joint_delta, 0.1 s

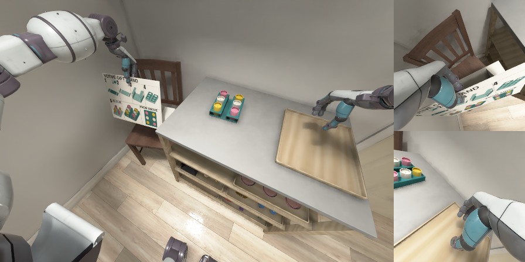R joints 126 66 -103 111 -112 53 -140, 743 -309 982, 0 0 -100, 97 22 0, 62, tips 21 17 153, 30 99 154, 6 99 155. L joints 112 69 -85 69 87 -82 7, 717 658 954, -49 -6 -87, -86 -11 49, 0, tips 22 -48 153, 33 -63 154, 6 -68 154. Torso joints 429. Base. Head 22 52. Camera 208 28 1375, 57 23 -79, 38 -93 0

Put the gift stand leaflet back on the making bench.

R500500500500499500500501t500500500i500501500m500500500 L531506524515496442487501t504470488i495520491m501510495 B500500500 E499500
